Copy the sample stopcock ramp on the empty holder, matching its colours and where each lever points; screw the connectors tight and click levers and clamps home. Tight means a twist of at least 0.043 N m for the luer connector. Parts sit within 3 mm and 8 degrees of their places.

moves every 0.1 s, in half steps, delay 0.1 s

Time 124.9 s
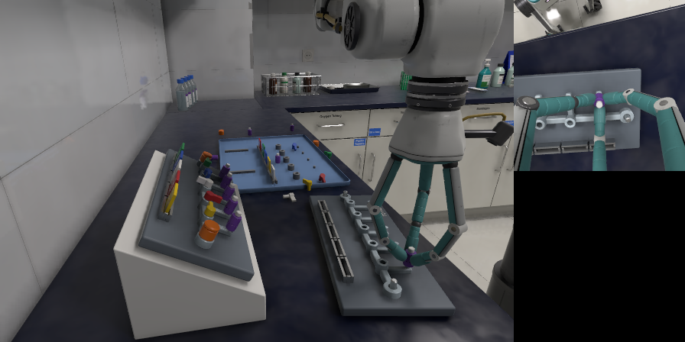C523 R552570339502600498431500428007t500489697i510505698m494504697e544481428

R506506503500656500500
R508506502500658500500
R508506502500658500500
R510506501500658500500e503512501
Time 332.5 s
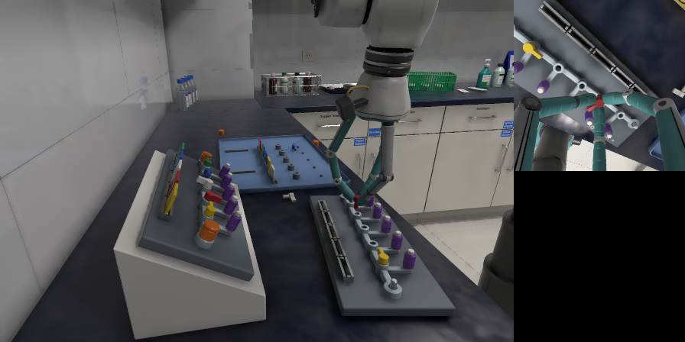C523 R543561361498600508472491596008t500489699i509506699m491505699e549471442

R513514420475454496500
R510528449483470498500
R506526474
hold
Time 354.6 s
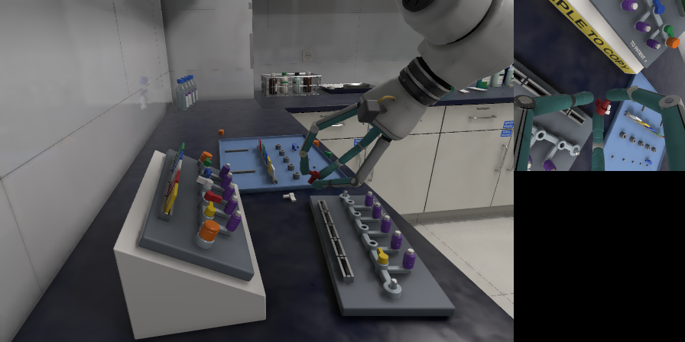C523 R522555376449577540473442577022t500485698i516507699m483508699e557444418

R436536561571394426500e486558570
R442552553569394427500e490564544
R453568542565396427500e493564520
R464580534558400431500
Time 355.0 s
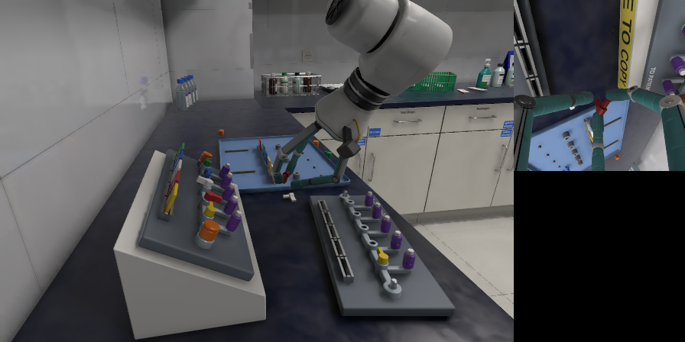C523 R513563385458580543420445524022t500485698i516507699m483508699e555453426

R472580525546420442500
R484574516532442459500
R492554507519466476500
R499536503e500538500
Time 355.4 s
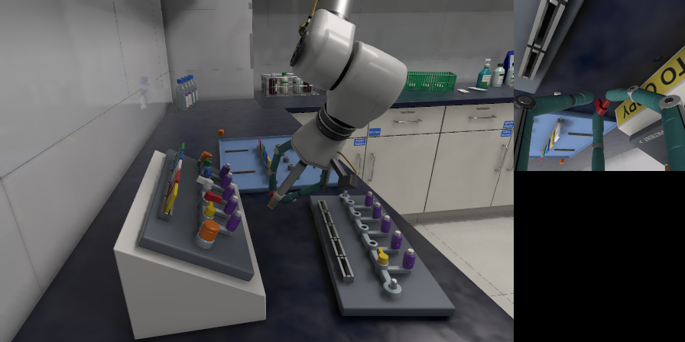C523 R509575389463581546407467482022t500485698i516507699m483508699e555461424

R501520502503492496500e499532507
R503512501e500530516
hold
hold
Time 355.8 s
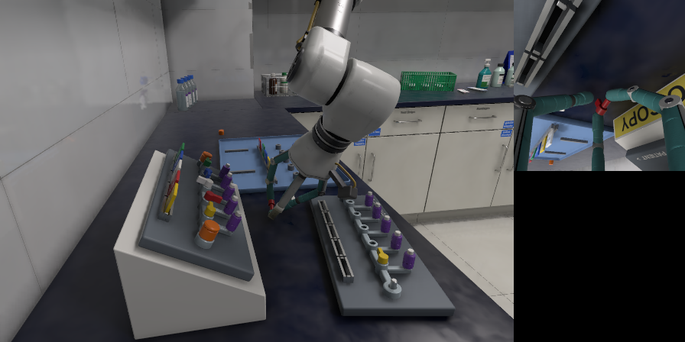C523 R509578389463581545407470479022t500485698i516507699m483508699e555465426

hold
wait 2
Rt500499500i497500499m504500499
Rt500495501i501503500m500502500
Rt500490502i506505501m495505501
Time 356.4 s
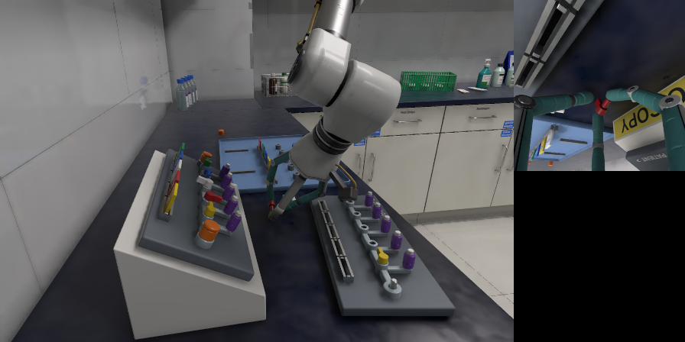C523 R509578389463581545407469479024t500483698i517508699m483508699e555466426

Rt500489502i507506501m493505501
Rm494504501
Rt500493500m497502500
R503500501t500494500
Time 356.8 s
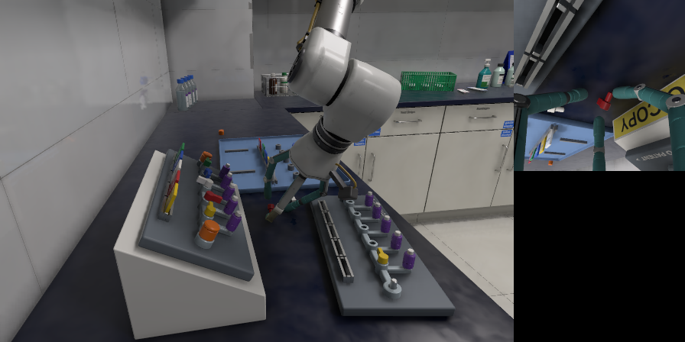C523 R509577389463581545407469479041t500475699i524514700m476514700e555465426

Rt500494501
R503500498t500495501
R503498494t500495501
R505496488t500494501
R505494484
R505488484t500496501
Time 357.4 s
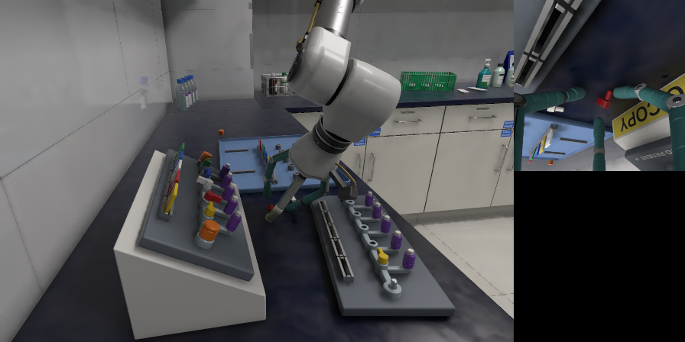C523 R509577388463581545407469479044t500471699i524514700m476514700e555465425

R505480488
R503478494t500499501
Rt500503500
hold
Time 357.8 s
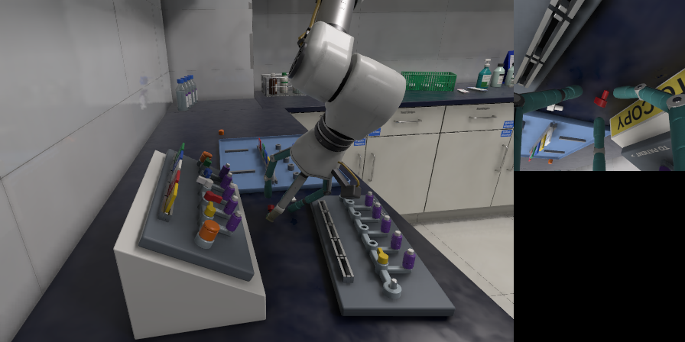C523 R509575386463581545407469479046t500468700i524514700m476514700e555464424

R502494499t500503499
hold
hold
hold
R502478503489508501500
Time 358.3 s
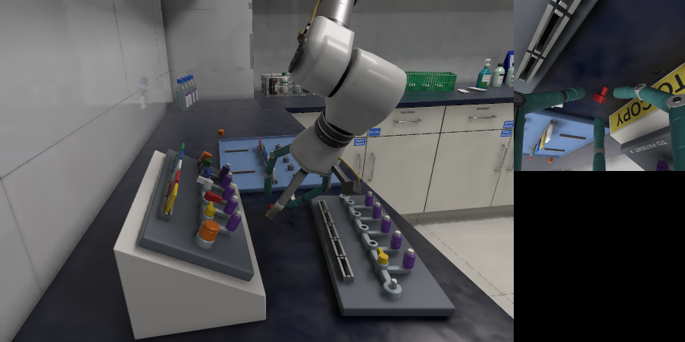C523 R509574386463581545407469479043t500472699i524514700m476514700e555464425

R500462509474518503500t500502500i498498500m503499500
R498456517455534505500t500508500i496497500m504498500
R497462527438548505500t500505500i496497500m504498500
R493472533428558501500t500505500i495498500m504497500
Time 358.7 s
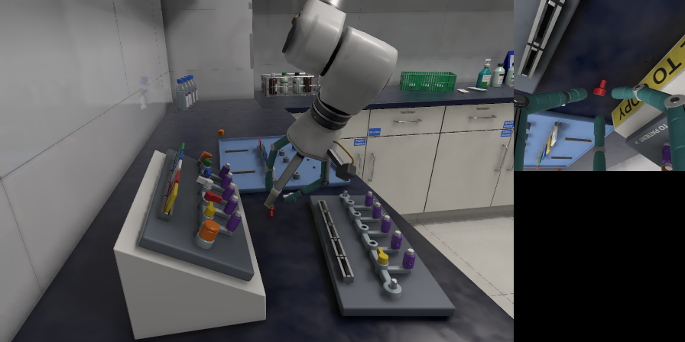C523 R509570387467588534406465498034t500478699i520511700m479512699e555461437

R492480534423564497500t500504500i495498500m504497500
R491484533423568493500t500501500i499500500m501499500
R493488533424570487500t500508497i489493496m511494496
R493490533428572481500t500501500i499499500m502499500
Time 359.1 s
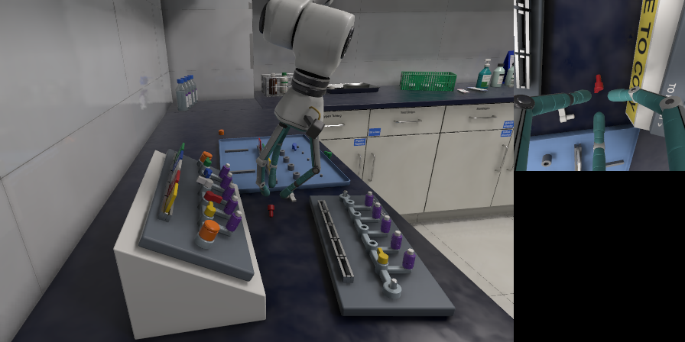C523 R508568391477597506413476543023t500482699i515509699m484509699e560463461

R493490533429572475500t500506499i493496498m507496498
R492492534431572470500t500497502i505503502m496502502
R491494533432570465500
R489494534435568461500e553538578
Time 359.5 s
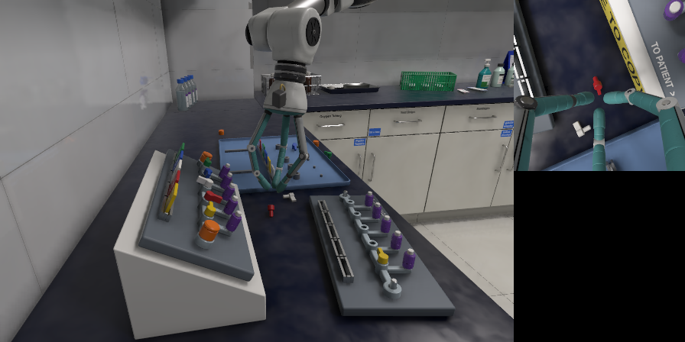C523 R508568394488597477435510576021t500483699i515508699m486508699e568468478

R489496534436568455500
R490498531440566449500
R491504528442562445500
R491510517450550452500
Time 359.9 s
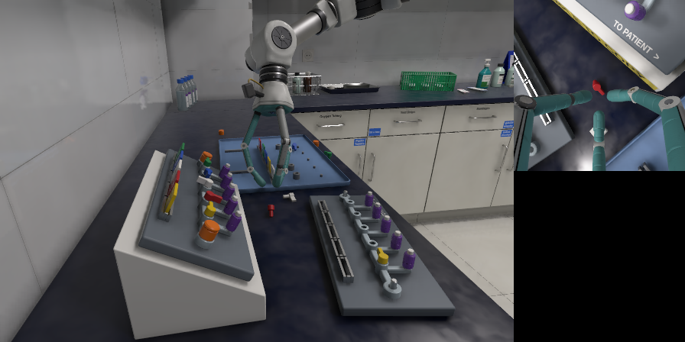C523 R507567397499586449472549583023t500482700i516509699m484509699e575475486

R493516504463538463500
R498514497477524479500
R502508495489512488500
hold
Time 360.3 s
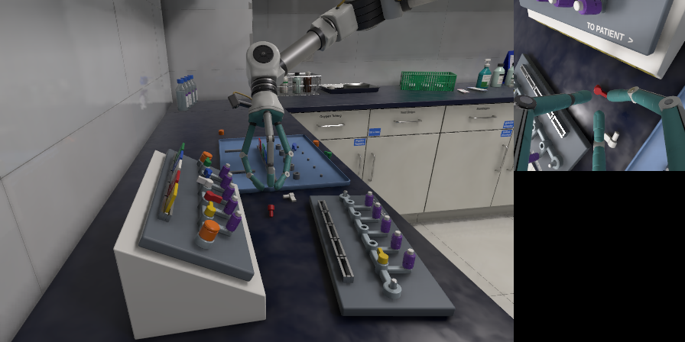C523 R506569397503577436495564576023t500482700i516509699m484509699e576480487

hold
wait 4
R505496497
hold
hold
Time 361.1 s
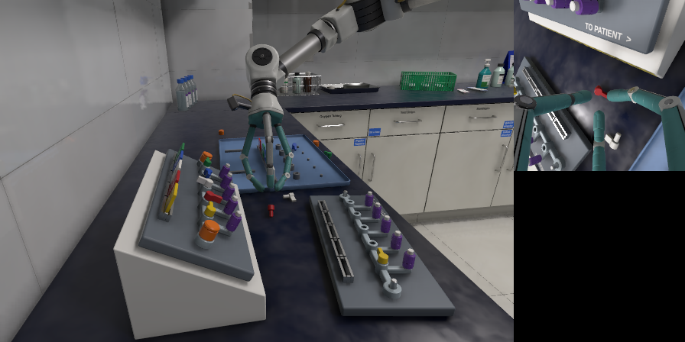C523 R506569397504576435496565576023t500482700i516509699m484509699e576480486

hold
R505514484500502500500
R505530468
R505544456500504500500
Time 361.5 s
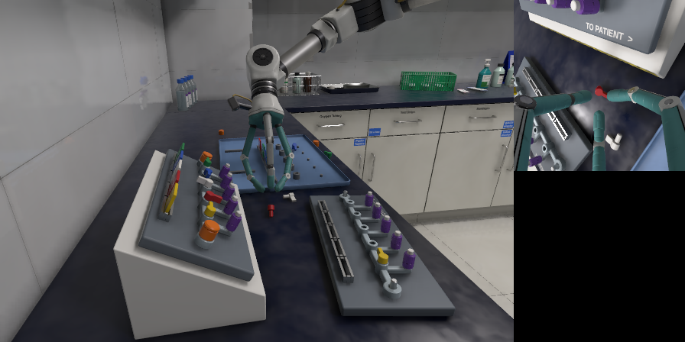C523 R506571395503576435496565576023t500482700i516509699m484509699e576481486

R505544456
R505530468
R505516481
hold
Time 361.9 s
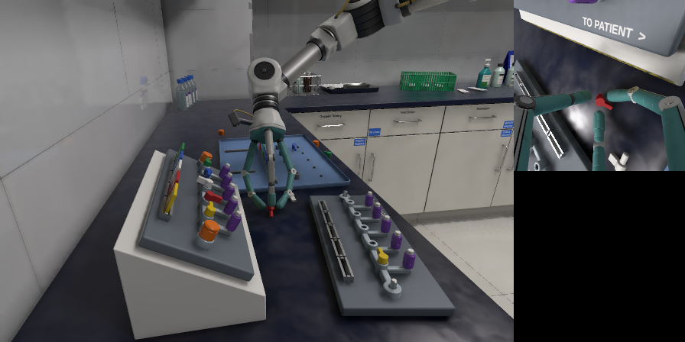C523 R507577389503576435497565576023t500482700i516509699m484509699e574484482

hold
hold
Rt500505500i496498500m504498500
hold
Rt500505500i496497500m504498500
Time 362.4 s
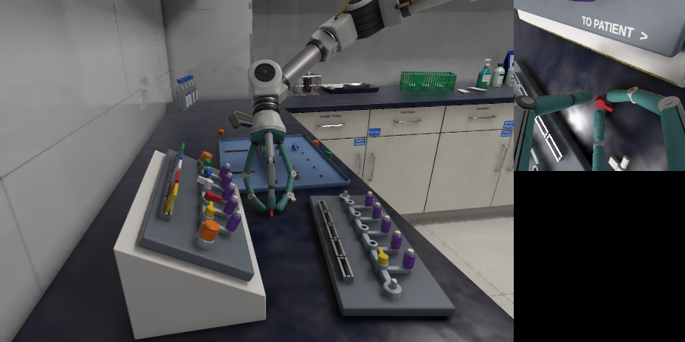C523 R507577389502576435497565576016t500486700i513508699m487507699e574485482

Rt500504499i496497499m504498499
Rt500513495i485491494m515492494
Rt500503499i497499499m503499499
Rt500506498i491495497m508495497
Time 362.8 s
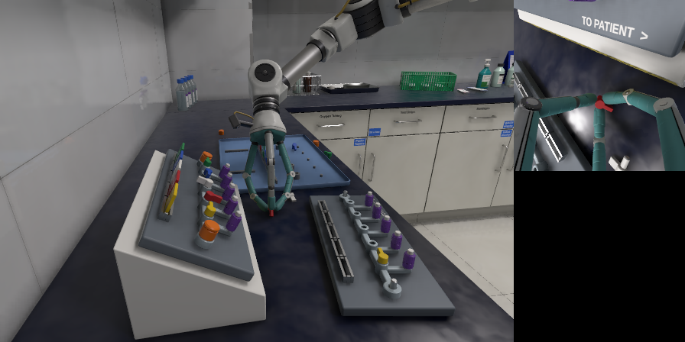C523 R507577389502576435497565576009t500490698i510506699m491506699e574485482

Rt500511496i484491494m515491494
R503488498t500514495i481489492m518489492
R503472498i483490492
R504458500t500512496i484491493m516491493
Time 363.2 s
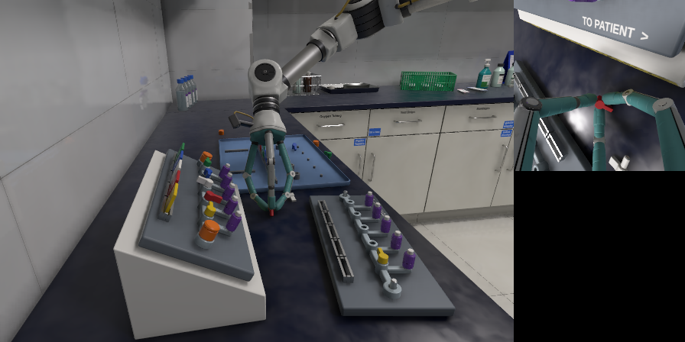C523 R507576389502576435497565576008t500491698i509505699m491505698e574484482

R503450501t500511496i485491494m515491494
R503456501i486491494m514492494
R502468499t500510496i486492494
Ri487492494
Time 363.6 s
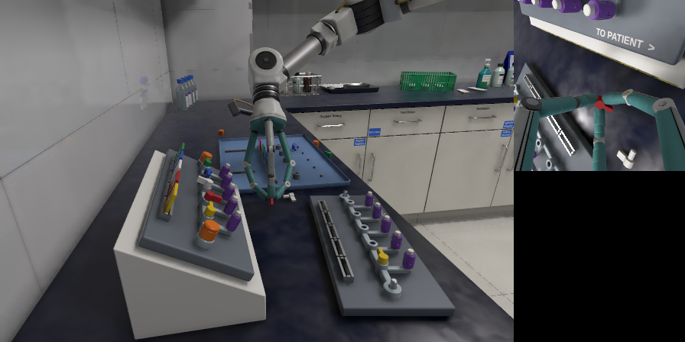C523 R506570389502576435497565576008t500490698i509505699m491505698e574481484

Rt500510497
Rt500511497i485491494m515491494
Rt500512496i483490493m516490493
Ri484491493
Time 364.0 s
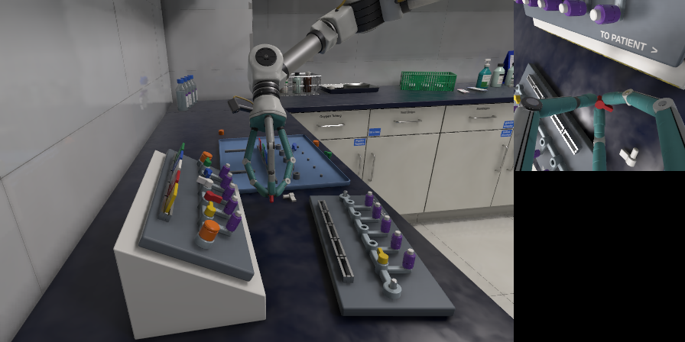C523 R507569389502576435497565576008t500490699i509505699m491505698e574481484

Rt500510496i486492494m514492494
R505496497502502499500t500509497i488493495m512493495
R518492483509514491500e494486497
R532488466516528480500i488492495e485470490
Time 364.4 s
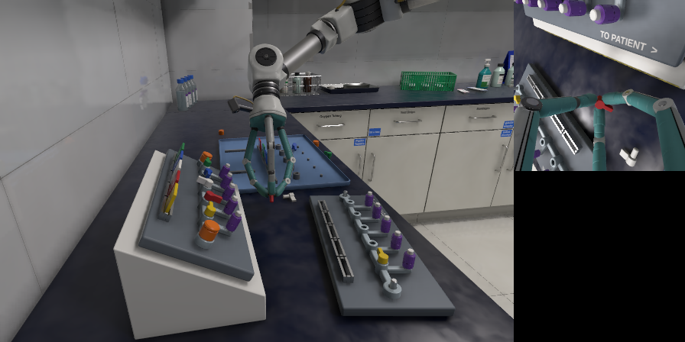C523 R507569389502577436499564577008t500490698i509505699m491505699e574480484

R551480444527548467500
R565476427536562457500
R575472417541574454500e454424443
R578470413544580455500
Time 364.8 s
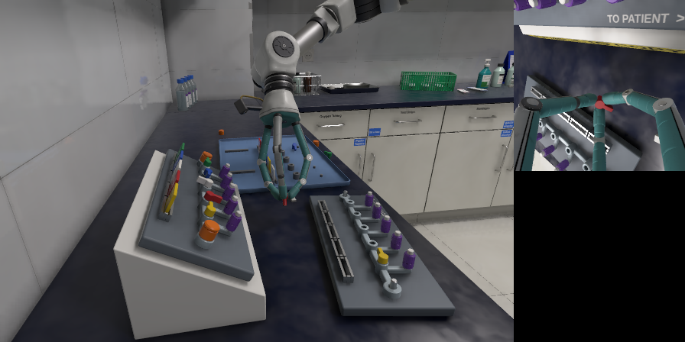C523 R515567380502585448533549581008t500490699i509505699m491505699e570472480

R579470412546586459500
R579470412547590465500
R582472409549596468500t500508497i489494495m511493495
R583470406550602475500
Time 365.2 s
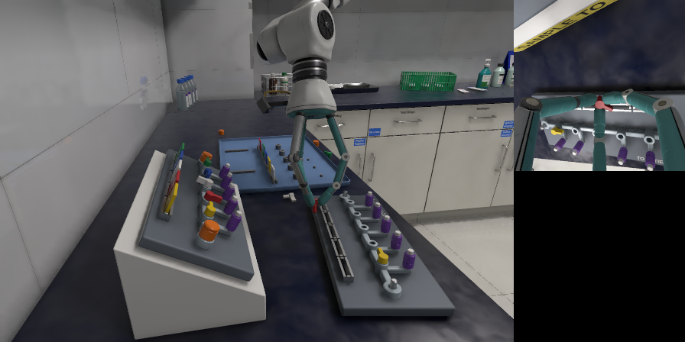C523 R527564367502595469574519564008t500490699i509505699m491506699e561459464

R586474404550604479500
R584480405550604486500t500510497i487492495m513491495
R575492417544592492500t500512496i485492494m515490494e481480343
R556512437532570496500m515490493e489508382
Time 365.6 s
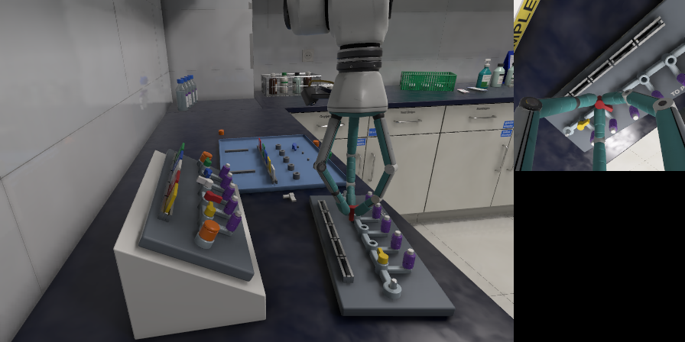C523 R540561355501600494598500519008t500490699i509505698m491506699e556449437

R538524461521546500500t500511496i486492494
R520522482t500510497i487492495m514491494
Ri487493495m513491495
R506504499
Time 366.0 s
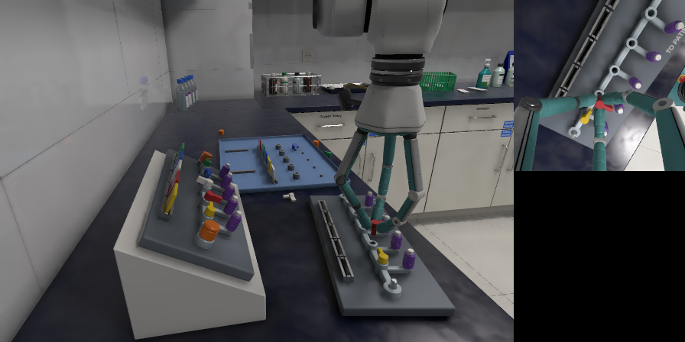C523 R544564350501600503600499499008t500490699i509505698m491505699e555451427

Rt500509497i488494495m512492495
Rt500508497i490494496m511492495
R503498498t500507498m510493496
R503500498499502498500i491495497
R501504497498506497500m509493496
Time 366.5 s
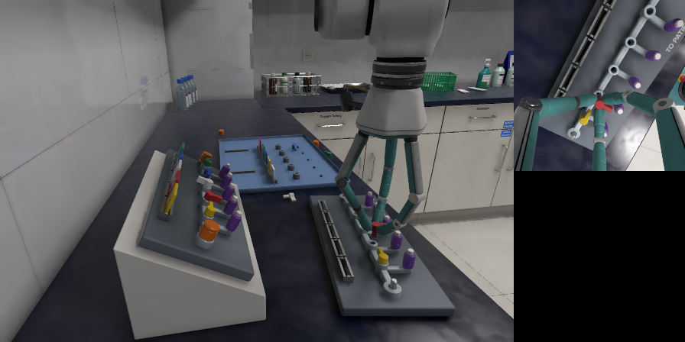C523 R544565350501600503600499499008t500490699i509505698m490505699e555451427

R499508498495508496500t500507498i492496497
R500510500495508496500t500506498i493496497m508494497
R500510500t500505498m507495497
Ri494497498
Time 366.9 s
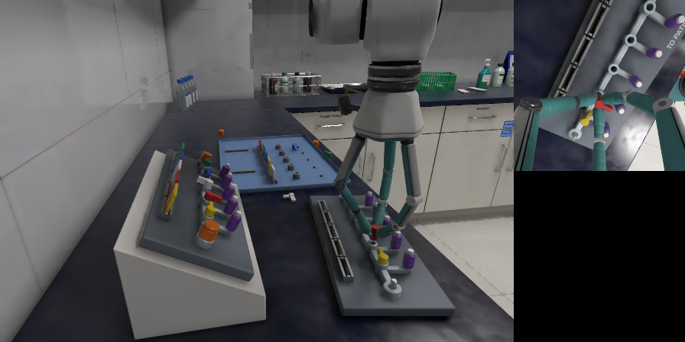C523 R544566350503600501600497495009t500490699i509505699m490505699e555453428

R502504499500500500500
R501502497t500507498i492495497m509494496
Rt500508497i490494496m511493495
R503500496
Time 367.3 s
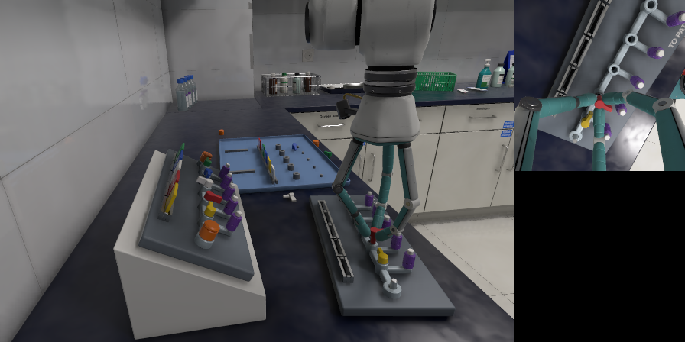C523 R544567350504600500600496495009t500489699i509505699m490505699e555454428

R507500496
R509500500t500509497i488494495m512492495
R508500502t500510497i487493495m513491495
R503500505t500511496i487493494m513491494
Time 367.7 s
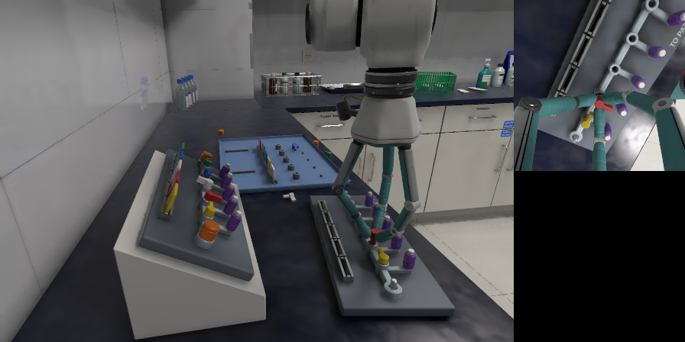C523 R544568350504600500600496495008t500490699i509505699m491505699e555454428

hold
R500502500i488493495
R501502497i487493495m514490494
Rt500512496i486492494m515490493
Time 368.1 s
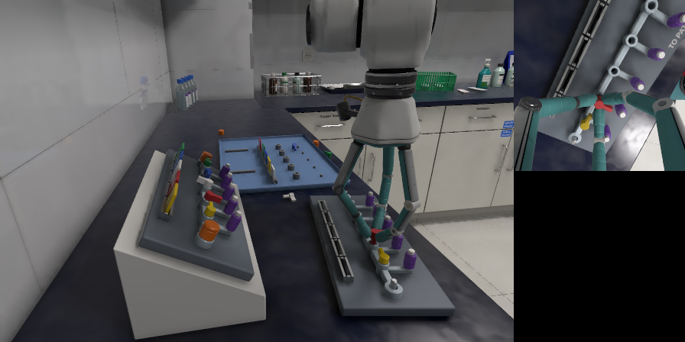C523 R544568350504600500600496495008t500490698i509505698m490505699e555454428

hold
R503498498t500511496i487492494
hold
hold
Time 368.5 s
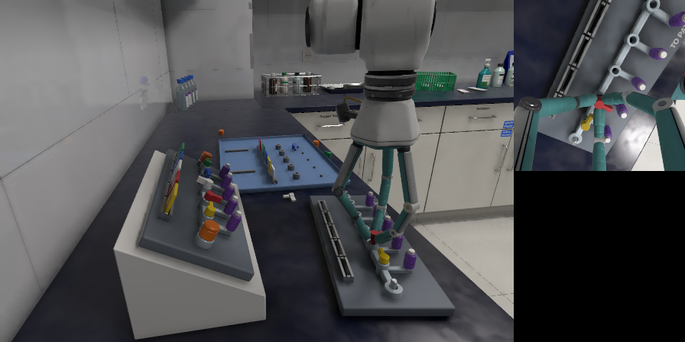C523 R544568350504600500600496495008t500490698i509505698m490505699e555455428

R503504498
R502508499
R502512499
R502512499
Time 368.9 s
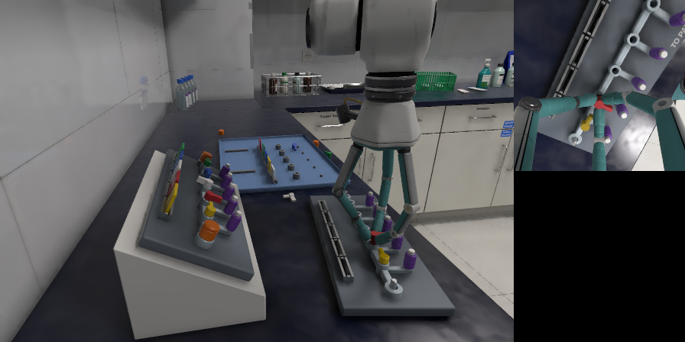C523 R544569350504600500600496495008t500490698i509505698m491505698e555455428

R504512500
R504512500
hold
Rt500513496i484491494m516489493
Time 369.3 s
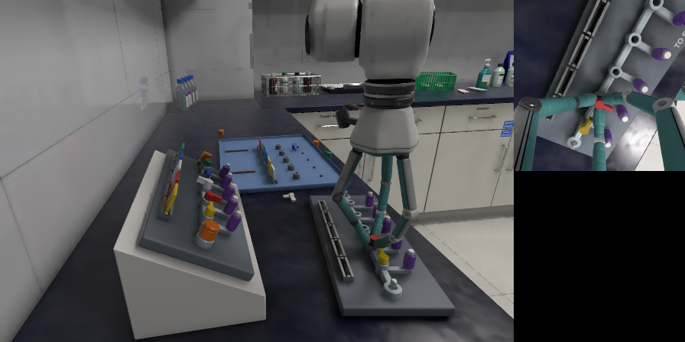C523 R544571350504600500600496495008t500490698i509505698m491505698e555456428

Rt500514495i482490492m517488492
Rt500516494i480489491m519487491
Ri481490491
Rt500515495i481490492
Ri481489492
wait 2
R502500499
R502498499t500511496i485492494m514490494
R503496498t500504499i495497498m505497498
Rt500499500i501500500m499500500
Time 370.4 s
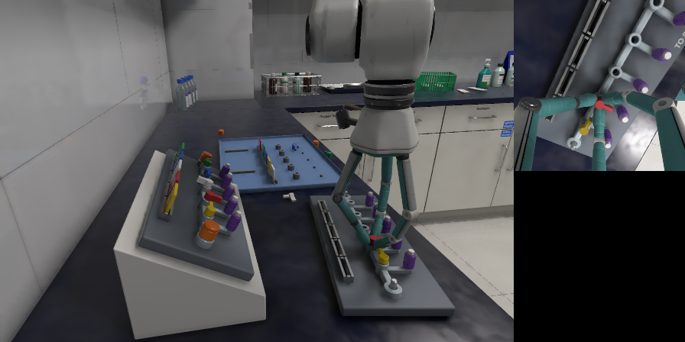C523 R544571350504600500600496495009t500489698i510505698m490505698e555456427

Rt500499500i501500500m499500500
Rt500498500i501501500m499501500
hold
R503498501m499500500
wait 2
Ri501500500
Rt500498500i502501500m499501500
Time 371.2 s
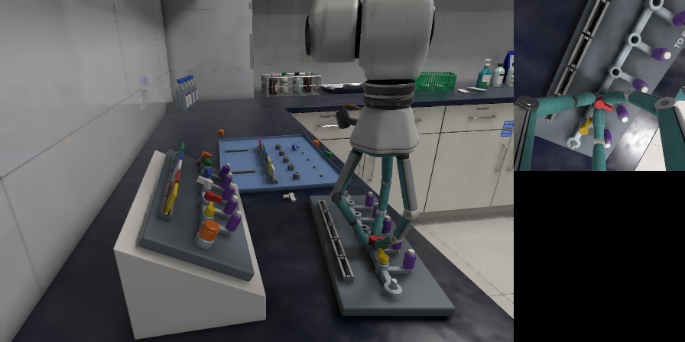C523 R544571350504600500600496495015t500486699i513507699m488506699e555456428

hold
R503498501m499501501
Rt500499501i501501501m499501501
hold
R502498499
R502498499
Rm499501500
R501494502
R496478514500502500500
R486460533501504502500t500497500i502502500m498501500
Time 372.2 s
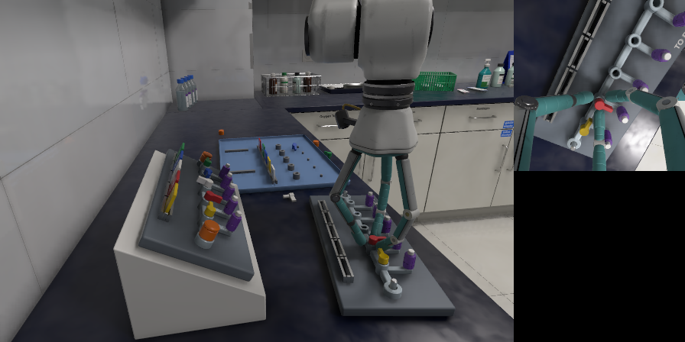C523 R544571351504600500600496495019t500484700i514508700m486508699e555456428

R468456570501510502500t500492500i507504500m493504500
R448466609501514502500
R434480640499518503500
R426492658499520503500i501501500e523514640
